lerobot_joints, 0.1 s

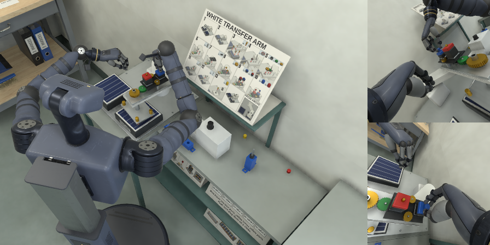R joints 65 18 -32 87 47 -95 5, 640 -104 1028, 3 0 -100, 84 54 3, 11, tips 14 34 124, 24 60 125, 6 61 125, -10 43 56, -22 42 51. L joints 68 37 -59 76 115 -49 -51, 653 82 987, 20 -48 -85, -31 79 -52, 0, tips 11 -40 124, 23 -48 125, 6 -51 125, -10 -41 61, -22 -40 55. Torso joints 639. Base. Camera -496 -497 2101, 61 15 -78, 22 -98 -2
{"right_j1.pos": 64.9, "right_j2.pos": 17.7, "right_j3.pos": -31.8, "right_j4.pos": 86.8, "right_j5.pos": 46.7, "right_j6.pos": -94.5, "right_j7.pos": 5.4, "right_grip.pos": 12, "right_thumb_x.pos": 14.2, "right_thumb_y.pos": 34.0, "right_thumb_z.pos": 124.0, "right_index_x.pos": 23.6, "right_index_y.pos": 59.8, "right_index_z.pos": 125.0, "right_middle_x.pos": 5.6, "right_middle_y.pos": 60.6, "right_middle_z.pos": 125.1, "right_ring_x.pos": -10.0, "right_ring_y.pos": 42.5, "right_ring_z.pos": 55.7, "right_little_x.pos": -21.8, "right_little_y.pos": 41.9, "right_little_z.pos": 50.8, "left_j1.pos": 67.8, "left_j2.pos": 37.2, "left_j3.pos": -59.1, "left_j4.pos": 76.2, "left_j5.pos": 115.3, "left_j6.pos": -48.6, "left_j7.pos": -50.6, "left_grip.pos": 0, "left_thumb_x.pos": 11.3, "left_thumb_y.pos": -40.0, "left_thumb_z.pos": 124.1, "left_index_x.pos": 23.2, "left_index_y.pos": -48.4, "left_index_z.pos": 124.7, "left_middle_x.pos": 6.3, "left_middle_y.pos": -51.0, "left_middle_z.pos": 125.4, "left_ring_x.pos": -9.7, "left_ring_y.pos": -40.7, "left_ring_z.pos": 60.9, "left_little_x.pos": -21.5, "left_little_y.pos": -40.3, "left_little_z.pos": 55.3, "t1.pos": 638.6, "forward.pos": 0.0, "left.pos": 0.0, "turn_left.pos": 0.0}

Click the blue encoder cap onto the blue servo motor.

{"right_j1.pos": 64.9, "right_j2.pos": 17.8, "right_j3.pos": -31.8, "right_j4.pos": 86.8, "right_j5.pos": 46.7, "right_j6.pos": -94.5, "right_j7.pos": 5.4, "right_grip.pos": 18, "right_thumb_x.pos": 15.2, "right_thumb_y.pos": 31.0, "right_thumb_z.pos": 124.0, "right_index_x.pos": 23.6, "right_index_y.pos": 63.8, "right_index_z.pos": 124.9, "right_middle_x.pos": 5.6, "right_middle_y.pos": 64.6, "right_middle_z.pos": 125.1, "right_ring_x.pos": -10.1, "right_ring_y.pos": 42.7, "right_ring_z.pos": 54.9, "right_little_x.pos": -21.4, "right_little_y.pos": 41.9, "right_little_z.pos": 50.9, "left_j1.pos": 67.8, "left_j2.pos": 37.2, "left_j3.pos": -59.1, "left_j4.pos": 76.2, "left_j5.pos": 115.3, "left_j6.pos": -48.6, "left_j7.pos": -50.6, "left_grip.pos": 0, "left_thumb_x.pos": 10.6, "left_thumb_y.pos": -42.9, "left_thumb_z.pos": 123.0, "left_index_x.pos": 23.3, "left_index_y.pos": -48.6, "left_index_z.pos": 124.9, "left_middle_x.pos": 6.0, "left_middle_y.pos": -49.3, "left_middle_z.pos": 124.2, "left_ring_x.pos": -9.8, "left_ring_y.pos": -40.4, "left_ring_z.pos": 61.5, "left_little_x.pos": -21.3, "left_little_y.pos": -40.3, "left_little_z.pos": 55.2, "t1.pos": 638.6, "forward.pos": 0.0, "left.pos": -0.1, "turn_left.pos": 0.0}
